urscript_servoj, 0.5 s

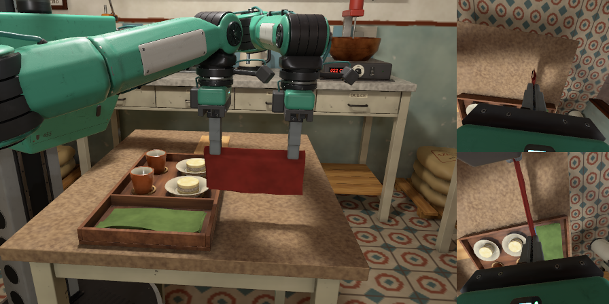R joints 91 20 -81 100 -88 100 -121, 540 -15 151, 0 0 -100, 36 -93 0, 2. L joints 100 16 -96 74 100 -89 -102, 677 41 148, 0 0 -100, 36 -93 0, 2. Torso joints 532. Base. Camera 855 -581 373, -43 84 -34, 89 46 1
servoj([1.5850, 0.3534, -1.4076, 1.7461, -1.5342, 1.7370, -2.1119]) # right
rq_move(250) # right
servoj([1.7475, 0.2789, -1.6778, 1.2832, 1.7496, -1.5616, -1.7815]) # left
rq_move(250) # left
set_torso([0.532])
set_base([0.000, 0.000, 0.0000])

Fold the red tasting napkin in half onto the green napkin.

servoj([1.5705, 0.4742, -1.3795, 2.0470, -1.4788, 1.7429, -1.9362]) # right
rq_move(243) # right
servoj([1.7728, 0.3050, -1.6650, 1.5646, 1.7639, -1.5381, -1.5193]) # left
rq_move(248) # left
set_torso([0.531])
set_base([0.000, 0.000, 0.0004])
